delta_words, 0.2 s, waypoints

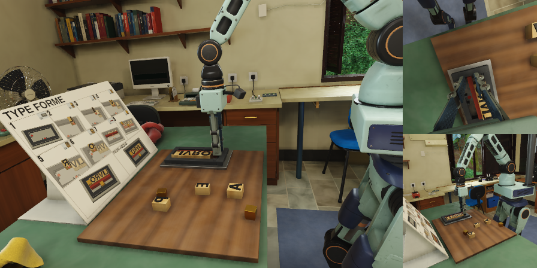R 25 306 754, 1 100 0, -25 0 -97, 26. Base. Camera 1241, -3 33 94, 100 9 0

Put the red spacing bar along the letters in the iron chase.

R right 1 up 12 near 2 tipaway 0 B500500500
